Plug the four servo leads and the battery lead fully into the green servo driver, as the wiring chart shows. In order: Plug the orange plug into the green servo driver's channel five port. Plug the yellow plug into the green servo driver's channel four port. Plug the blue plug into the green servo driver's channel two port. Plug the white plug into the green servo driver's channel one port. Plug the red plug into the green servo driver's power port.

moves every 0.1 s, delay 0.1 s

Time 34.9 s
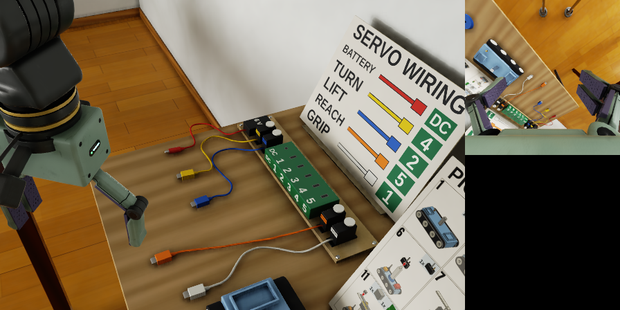C541 R459597333500600500404500527120e383573364

hold
R500497500
R500490500e500491500
R500483500e500482500
R500479500e500478500
R500483500e499482500
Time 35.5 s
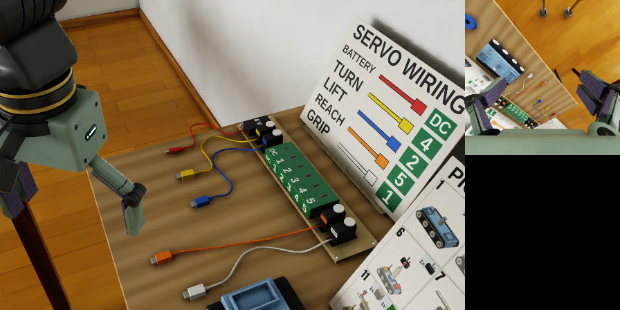C541 R459591333500600500404500527120e383567364

R500489500e500488500
hold
hold
hold
hold
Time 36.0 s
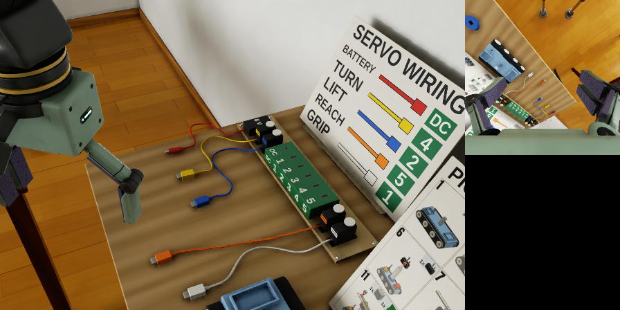C541 R459588333500600500404500527120e383564364

hold
B503502499
B509507496
B516512494
B522517491
B527521489
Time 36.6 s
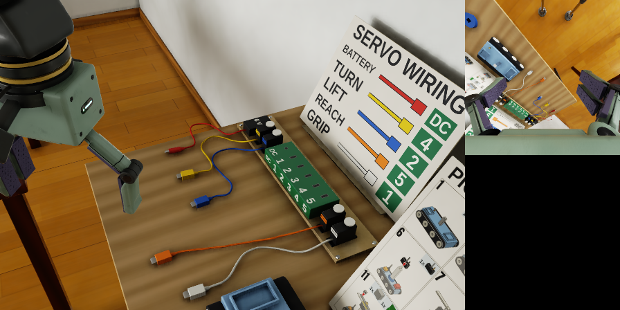C541 R458588339500600500404500529120e382564371

B533525486
B539530484
B542533483
B546535481
B550537480
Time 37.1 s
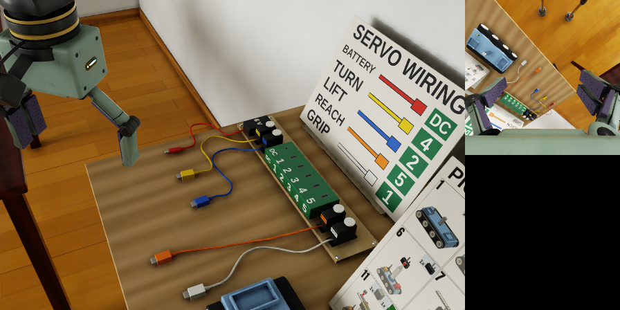C541 R455588357500600500406500534120e381564390

B553540479
B554541478
B555541477
B556542477
B556542478
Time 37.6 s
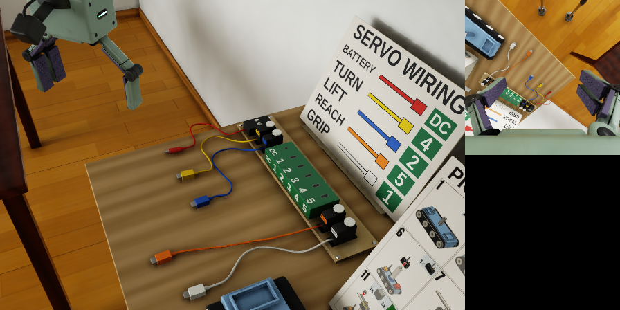C541 R453588388500600500409500542120e383564431

B555541478
B554540478
B550538479
B547536481
B542533483
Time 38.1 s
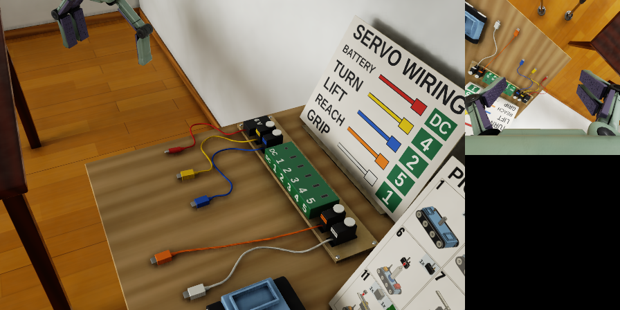C541 R453588416500600500413500549120e387564464

B539530484
B534526486
B528521489
B522516491
R500499499 B516512493
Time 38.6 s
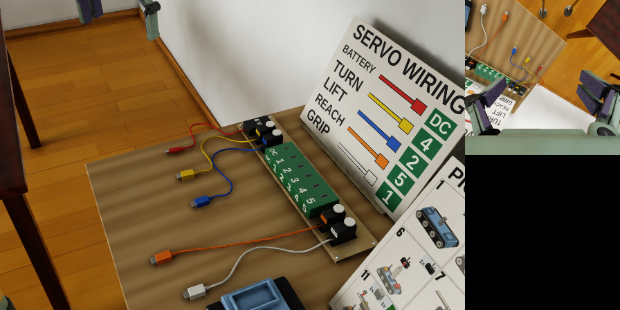C541 R455588433500600500415500553120e390564484

B509508496
hold
hold
hold
hold
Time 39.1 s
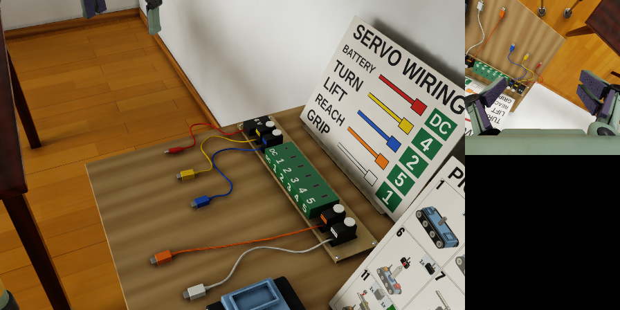C541 R455588435500600500416500554120e391564487

hold
R510508504501491495460
R521518508502481490460
R528524511501475486460
R532527512501471483460
